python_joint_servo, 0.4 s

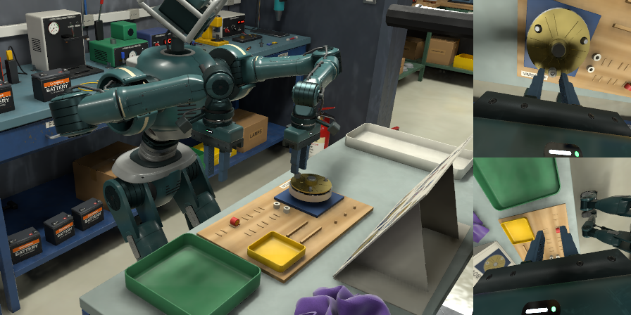R joints 115 56 -94 105 -72 102 -40, 425 -263 1069, 0 0 -100, -100 0 0, 30. L joints 104 24 -97 98 102 -87 72, 442 57 977, 0 0 -100, 0 -100 0, 29. Torso joints 355. Base. Camera 1088 -1006 1575, -57 70 -42, 76 65 4
right.servo_j([2.001, 0.978, -1.643, 1.828, -1.264, 1.781, -0.697])
right.gripper.move(0.030)
left.servo_j([1.811, 0.421, -1.697, 1.706, 1.787, -1.512, 1.262])
left.gripper.move(0.029)
torso.move(0.355)
base.move(0.000, 0.000, 0.000)

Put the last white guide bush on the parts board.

left.servo_j([1.783, 0.419, -1.712, 1.717, 1.758, -1.487, 1.273])
